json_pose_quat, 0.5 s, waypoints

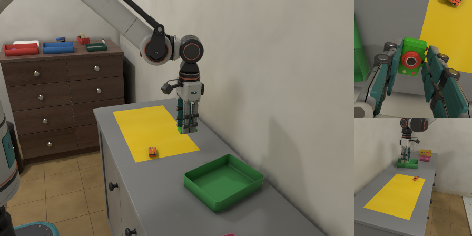R 704 -259 129, 1 1 -100, 6 100 1, 37. Camera 314 -1028 580, 37 81 -45, 92 -40 4
{"arm": {"position": [0.704, -0.259, 0.129], "rotation": [0.003, 0.028, 1.000, 0.004], "gripper": 0.037}}

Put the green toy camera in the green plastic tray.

{"arm": {"position": [0.699, -0.431, 0.119], "rotation": [0.003, -0.100, 0.995, 0.003], "gripper": 0.022}}
